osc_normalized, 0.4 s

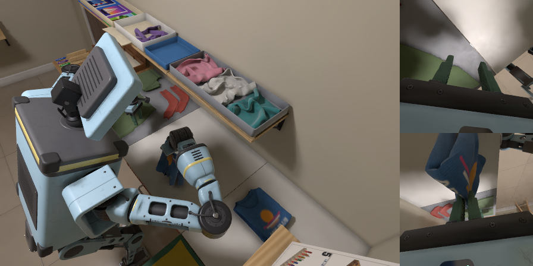R 381 -121 1001, 4 46 -89, -100 8 0, 8. L 407 251 882, 0 -17 -98, -82 -56 10, 50. Base. Camera 63 -659 1831, 44 49 -75, 77 -64 3

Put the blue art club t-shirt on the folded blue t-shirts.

[0.020, -0.191, 0.079, 0.001, -0.003, -0.251, 0.87, 0.000, 0.000, 0.000, 0.000, 0.000, 0.000, 0.09, 0.000, 0.000, 0.000]
